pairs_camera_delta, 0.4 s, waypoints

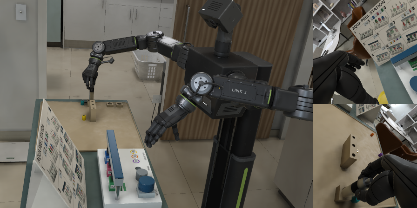R -330 -86 1967, -11 91 39, -30 35 -89, 15, tips 12 24 104, 20 53 105, 6 51 105, -8 34 50, -18 33 45. L 18 106 1153, -11 91 39, 91 -7 41, 81, tips 13 10 103, 18 -89 104, 3 -90 105, -11 -90 102, -24 -88 86. Base. Camera 836, 11 -91 -39

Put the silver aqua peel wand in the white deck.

R: position x=+2 y=-12 z=-5 rotation rx=+0.0 ry=+0.0 rz=-0.1 grip=-15 thumb thumb_x=+2 thumb_y=+11 thumb_z=-3 index index_x=-1 index_y=-7 index_z=-2 middle middle_x=-1 middle_y=-4 middle_z=-1 ring ring_x=-1 ring_y=+1 ring_z=-3 little little_x=+0 little_y=+1 little_z=-2 | L: position x=+0 y=+0 z=+0 rotation rx=+0.1 ry=+0.0 rz=+0.0 | base forward=+0 left=+0 turn_left=+0.0
